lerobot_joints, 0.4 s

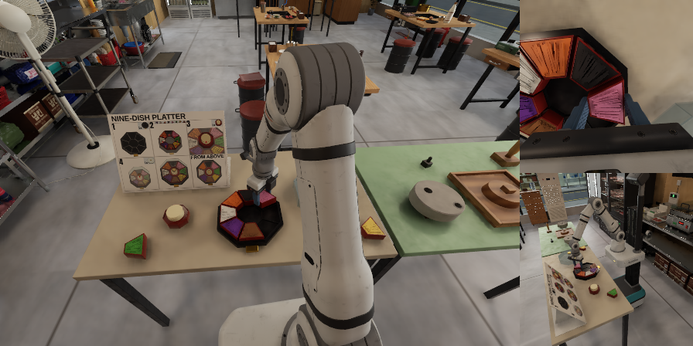R joints -7 28 118 0 34 -35, 516 57 851, 0 0 -100, 67 -74 0, 55. Torso joints 452. Base. Camera 4 139 1486, 70 -10 -70, -14 -99 0
{"j1.pos": -7.1, "j2.pos": 27.6, "j3.pos": 118.1, "j4.pos": 0.0, "j5.pos": 34.2, "j6.pos": -35.2, "grip.pos": 50, "t1.pos": 451.8, "forward.pos": 0.0, "left.pos": 0.0, "turn_left.pos": 0.0}

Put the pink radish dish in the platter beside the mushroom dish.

{"j1.pos": -7.1, "j2.pos": 28.2, "j3.pos": 118.2, "j4.pos": 0.0, "j5.pos": 33.5, "j6.pos": -35.1, "grip.pos": 41, "t1.pos": 451.8, "forward.pos": 0.0, "left.pos": 0.0, "turn_left.pos": 0.0}
